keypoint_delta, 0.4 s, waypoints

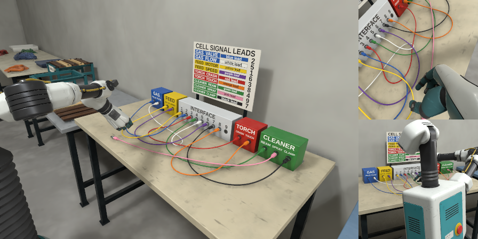R -241 469 990, 6 63 77, 77 46 -44, 13, tips 15 27 125, 15 67 125, 7 44 75, -10 40 66, -21 39 59. Base. Camera 587, 0 42 91, 100 -1 0

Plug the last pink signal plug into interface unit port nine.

R509496513481556443503533458t500500500i500500501m500500500r500500500l500500500 B500500500
